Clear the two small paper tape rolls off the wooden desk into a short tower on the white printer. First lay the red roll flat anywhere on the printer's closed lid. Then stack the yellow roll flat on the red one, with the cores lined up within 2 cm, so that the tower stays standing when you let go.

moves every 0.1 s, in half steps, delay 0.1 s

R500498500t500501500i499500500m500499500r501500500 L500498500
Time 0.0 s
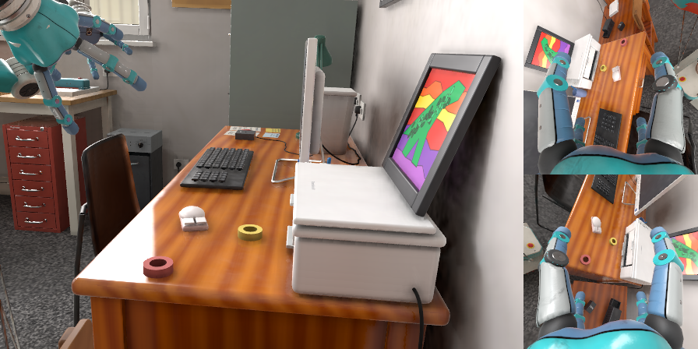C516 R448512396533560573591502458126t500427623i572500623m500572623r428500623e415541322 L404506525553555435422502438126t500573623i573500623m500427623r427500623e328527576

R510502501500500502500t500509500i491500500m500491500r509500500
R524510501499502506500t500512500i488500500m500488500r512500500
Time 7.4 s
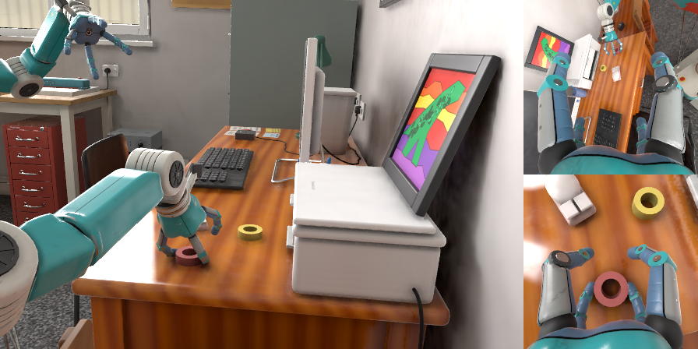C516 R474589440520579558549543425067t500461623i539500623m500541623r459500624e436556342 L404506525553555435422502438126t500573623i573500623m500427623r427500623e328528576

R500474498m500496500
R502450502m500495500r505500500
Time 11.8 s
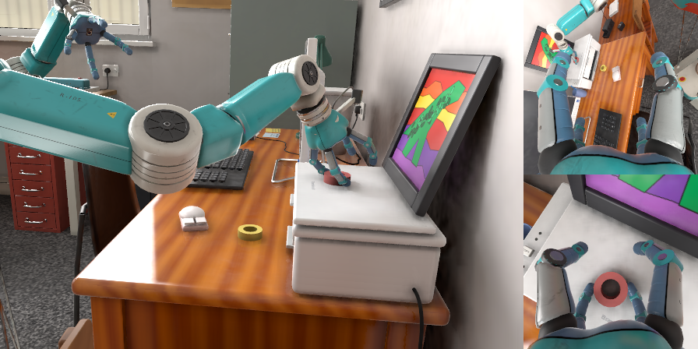C516 R547555458557579524476544413081t500449623i550500623m500543624r455500623e470533393 L404506525553555435422502438126t500573623i573500623m500427623r427500623e328527576

R502480500m500511499r492500500
R502468500
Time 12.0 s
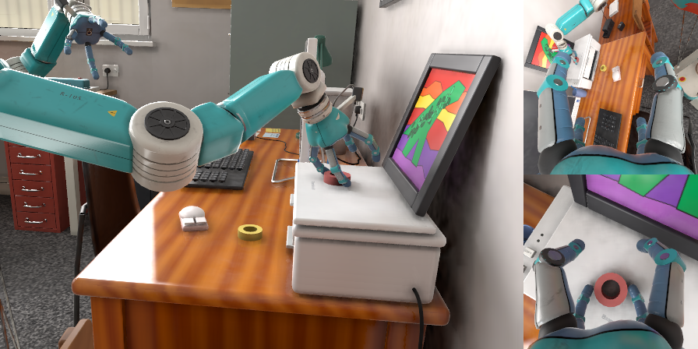C516 R547553458557579524476544413091t500446623i554500623m500551624r449500623e470533394 L404506525553555435422502438126t500573623i573500623m500427623r427500623e328527576

R500456500m500502500
R494444501
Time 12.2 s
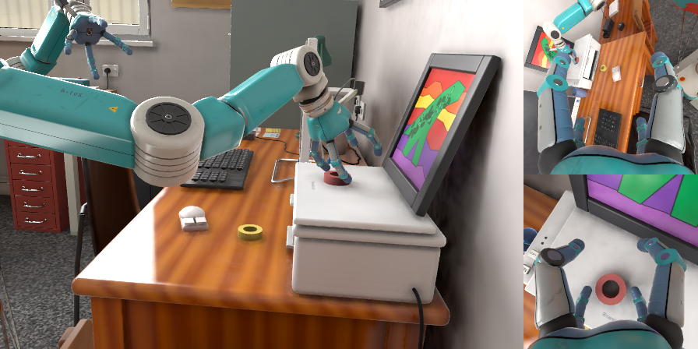C516 R547550458557579524476544413096t500446623i554500623m500555623r446500623e471531394 L404506525553555435422502438126t500573623i573500623m500427623r427500623e328527576

R486436502500496500500m500499500
R460426505502486498500
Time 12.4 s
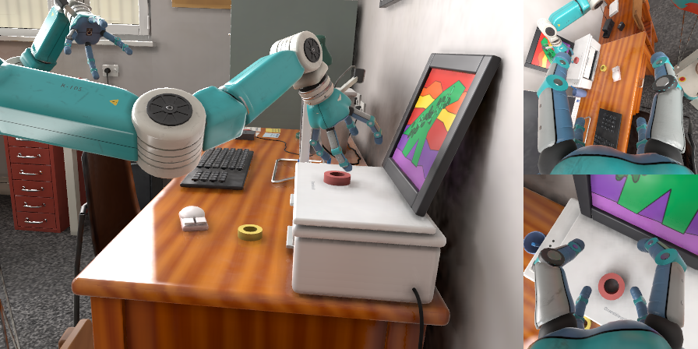C516 R547543458557579524476544413096t500446623i554500623m500555623r446500623e471528395 L404506525553555435422502438126t500573623i573500623m500427623r427500623e328527576

R434426506502476498500
R412446509504468498500
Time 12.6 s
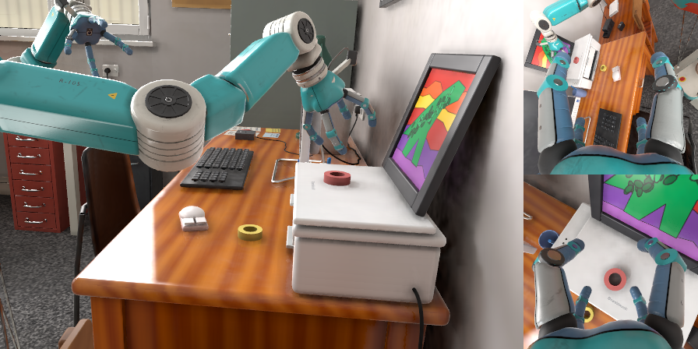C516 R541535459556578529483544412095t500446623i554500623m500554623r446500623e472525393 L404506525553555435422502438126t500573623i573500623m500427623r427500623e328527576

R401468510504464498500e493518459
R397488511504464498500
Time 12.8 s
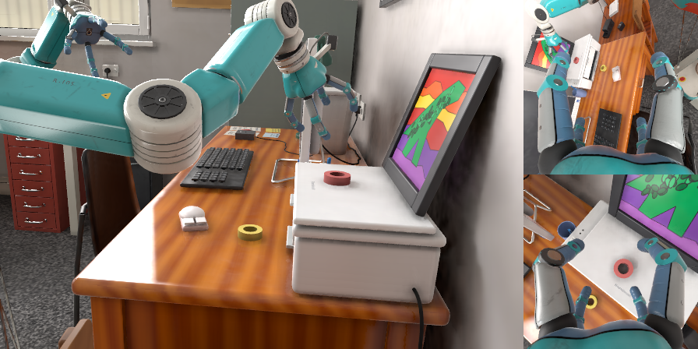C516 R531531461552577536494546411095t500446623i554500623m500554623r446500623e472525389 L404506525553555435422502438126t500573623i573500623m500427623r427500623e328527576

R399506511504464498500
R408530509504462498500
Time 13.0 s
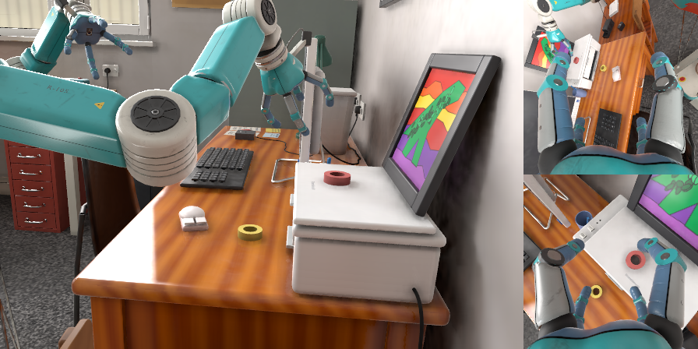C516 R520530462548576544507547412095t500446623i554500623m500554623r446500623e471528384 L404506525553555435422502438126t500573623i573500623m500427623r427500623e328527576

R423554510504462498500
R438574508504462498500
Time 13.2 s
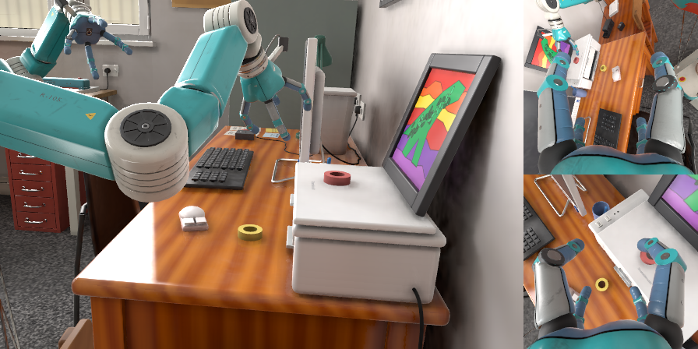C516 R510534463542575551520548414095t500446623i554500623m500554623r446500623e469531379 L404506525553555435422502438126t500573623i573500623m500427623r427500623e328527576

R454584506504462500500
R470592504506462499500e468560470
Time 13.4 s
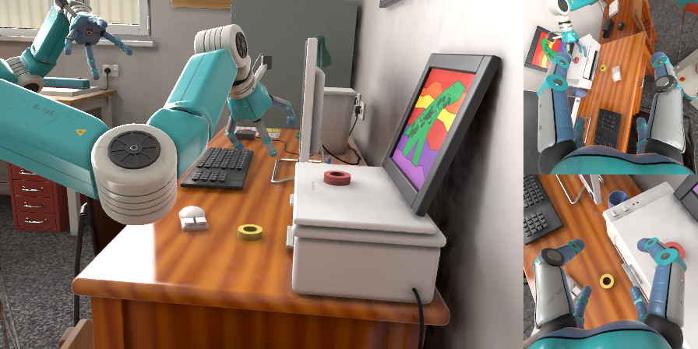C516 R504544464535574558532548419095t500446623i554500623m500554623r446500623e466537374 L404506525553555435422502438126t500573623i573500623m500427623r427500623e328528576

R478598503506464497500e467558476
R488594500504468498500e469550480
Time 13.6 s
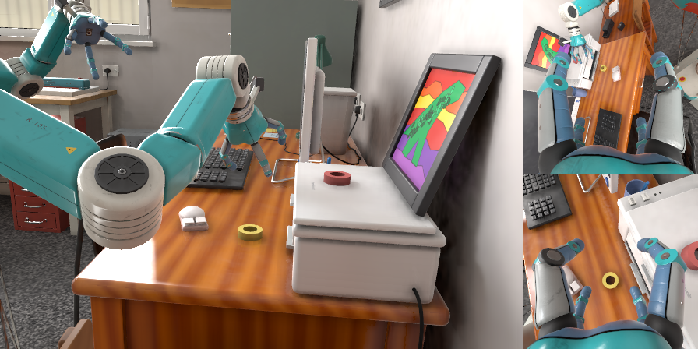C516 R501554465526573564544550425095t500446623i554500623m500554623r446500623e463543371 L404506525553555435422502438126t500573623i573500623m500427623r427500623e328528576

R494584499504472498500
R498570498502480498500
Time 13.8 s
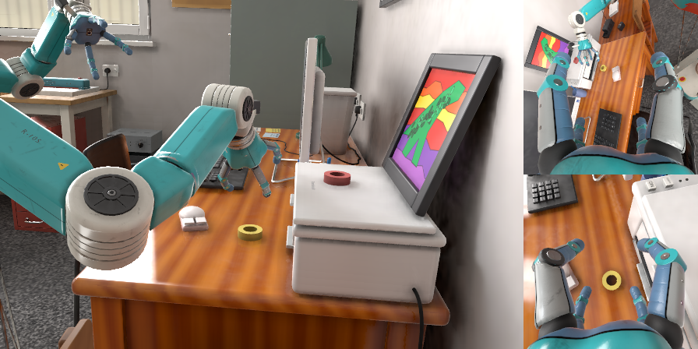C516 R500565465519571567553550431095t500446623i554500623m500554623r446500623e459549369 L404506525553555435422502438126t500573623i573500623m500427623r427500623e328528576

R502552500502488498500
R502530500
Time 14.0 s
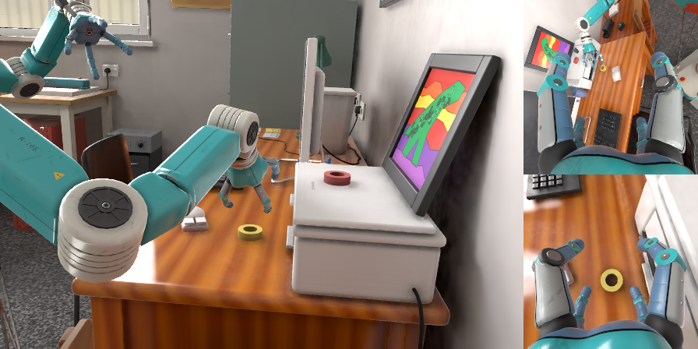C516 R500572465515571569557550435095t500446623i554500623m500554623r446500623e457552368 L404506525553555435422502438126t500573623i573500623m500427623r427500623e328528576

R500514498
hold
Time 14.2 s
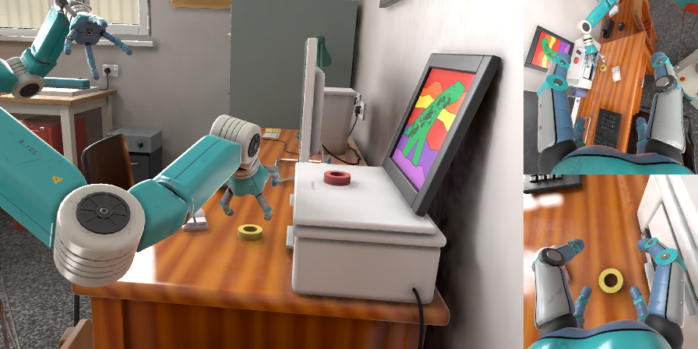C516 R500575465515571569558550436095t500446623i554500623m500554623r446500623e456554368 L404506525553555435422502438126t500573623i573500623m500427623r427500623e328528576

hold
hold
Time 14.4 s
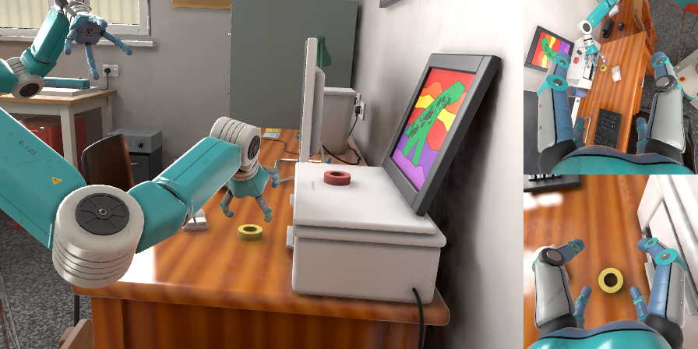C516 R500576465515571569558550436095t500446623i554500623m500554623r446500623e456554368 L404506525553555435422502438126t500573623i573500623m500427623r427500623e328528576

R501508506
R502522514
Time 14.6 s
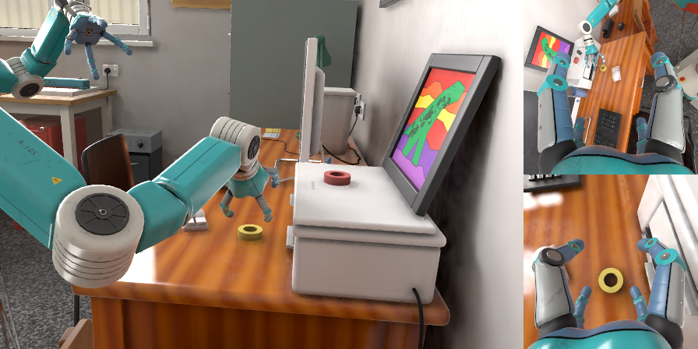C516 R500576465515571569558550436095t500446623i554500623m500554623r446500623e456554368 L404506525553555435422502438126t500573623i573500623m500427623r427500623e328528576

R504534516
R504540514
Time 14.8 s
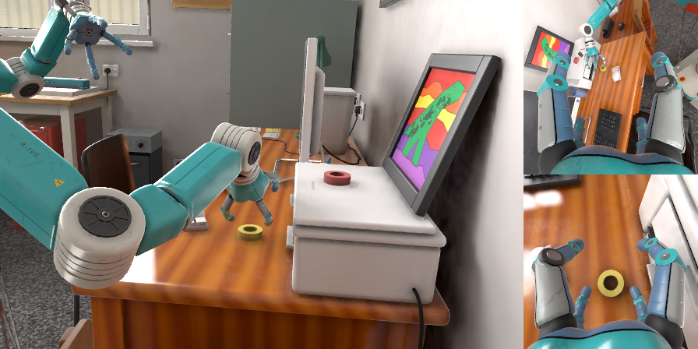C516 R500580467515571569558550436095t500446623i554500623m500554623r446500623e455556369 L404506525553555435422502438126t500573623i573500623m500427623r427500623e328528576

R501536510
R500530504t500502500i498500500m500498500r503500500
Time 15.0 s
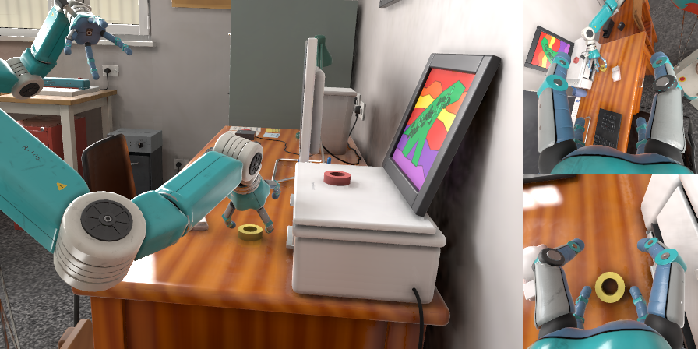C516 R501584469514571569558550436095t500446623i554500623m500554623r446500623e455557371 L404506525553555435422502438126t500573623i573500623m500427623r427500623e328528576

R500518500t500504500i494500500m500494500r505500500
R498508500t500502500i498500500m500498500r502500500
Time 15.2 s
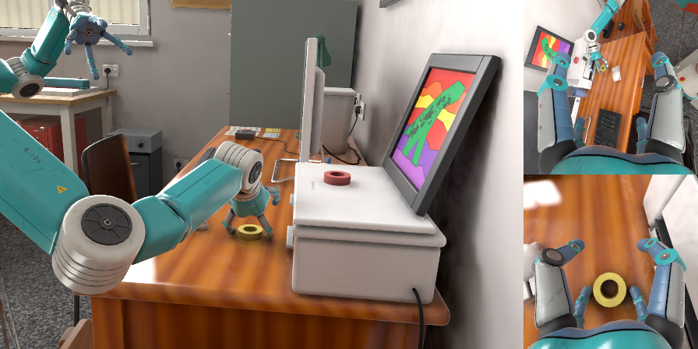C516 R501587469515571569559550436092t500447623i554500623m500553623r447500623e454559372 L404506525553555435422502438126t500573623i573500623m500427623r427500623e328528576

R498506500t500504500i494500500m500494500r505500500
Rt500499500i501500500m500502500r498500500
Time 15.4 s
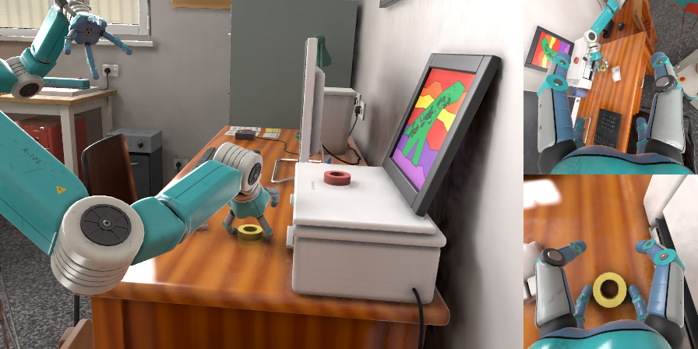C516 R501588469515571569559550436088t500449623i551500623m500550623r450500623e454559372 L404506525553555435422502438126t500573623i573500623m500427623r427500623e328528576

Rt500499500m500503501
Rm500505501r496500500
Rt500502500i498500500m500502501r499500500
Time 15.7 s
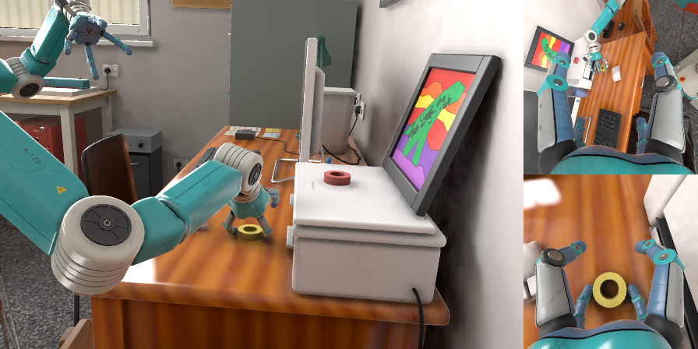C516 R501588469515571569559550436086t500448623i551500623m500548623r451500623e454559372 L404506525553555435422502438126t500573623i573500623m500427623r427500623e328528576

R498504500t500504500i494500500m500495500r506500500
R496506499t500508500i487500499m500488499r512500499
R496508499t500512499i482500498m500481497r518500498
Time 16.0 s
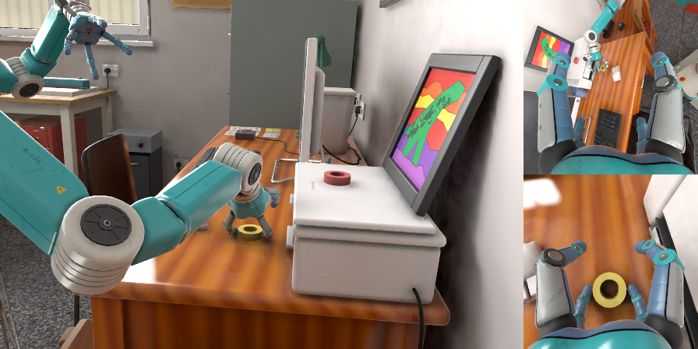C516 R501588469515571569559550436084t500450623i549500623m500547623r452500623e454559372 L404506525553555435422502438126t500573623i573500623m500427623r427500623e328528576

Rt500514498i482500497m500482497r518500497
Rt500499500i504500501m500505501r496500501
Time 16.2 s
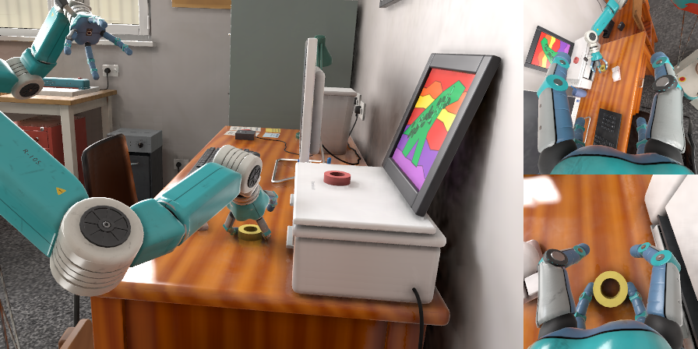C516 R501589469515571569559550436070t500456623i540500622m500540622r460500622e454560372 L404506525553555435422502438126t500573623i573500623m500427623r427500623e328528576

R498498498t500495501m500507501r494500501
Rt500499501i506500502m500500501r501500501
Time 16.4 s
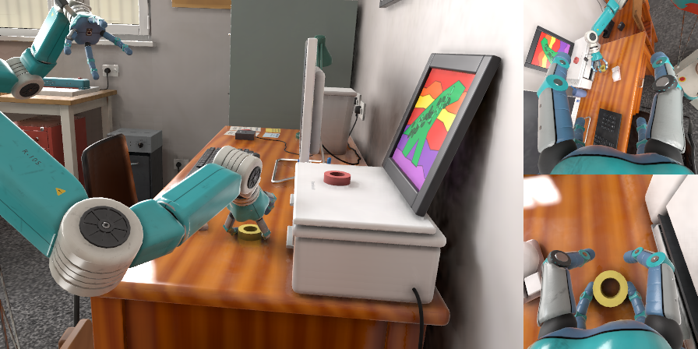C516 R500589469515571569558550436063t500463622i533500621m500539622r460500623e454560372 L404506525553555435422502438126t500573623i573500623m500427623r427500623e328528576

hold
Rr503500500
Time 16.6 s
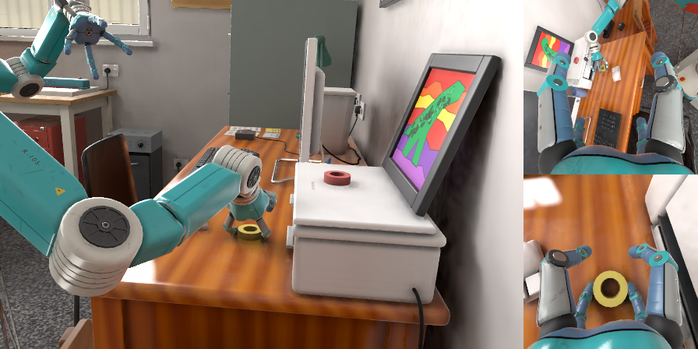C516 R500589469515571569559550436070t500458623i541500623m500541623r459500623e453560372 L404506525553555435422502438126t500573623i573500623m500427623r427500623e328528576

Rm500498500r503500500
R498494500r504500500
R498482498m500498500
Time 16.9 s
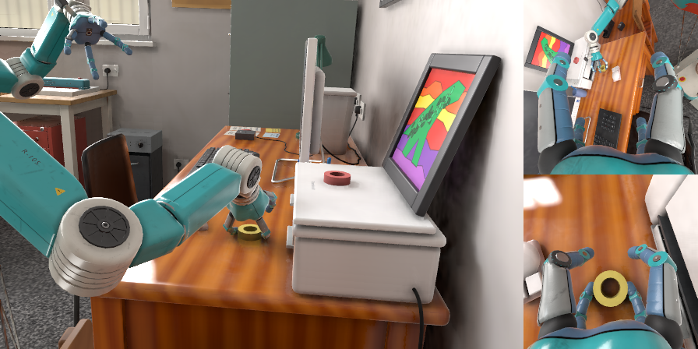C516 R500589469515571569559550436066t500461623i539500623m500540623r459500623e453560371 L404506525553555435422502438126t500573623i573500623m500427623r427500623e328528576

R494460499m500497500r505500500
R490436501
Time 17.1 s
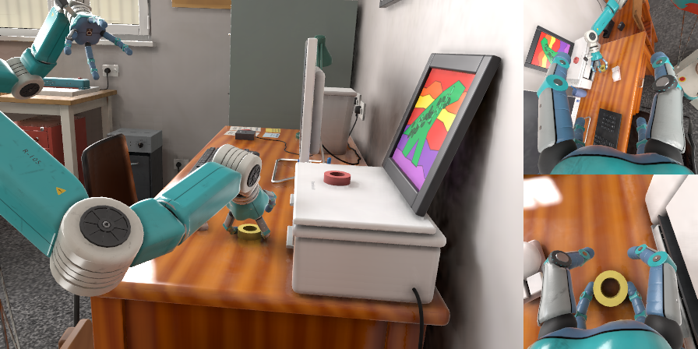C516 R500588469515571569558550436066t500461623i539500623m500541623r459500623e454559371 L404506525553555435422502438126t500573623i573500623m500427623r427500623e328528576

R482426500m500496500e512478499
R472422501r505500499e512480497
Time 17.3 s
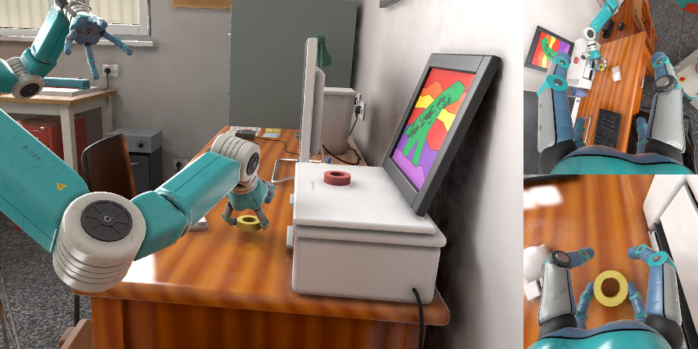C516 R499581469515571569558550436066t500461623i539500624m500541623r460500624e455557371 L404506525553555435422502438126t500573623i573500623m500427623r427500623e328528576

R470432502m500495499e512480497
R474452501r505500499
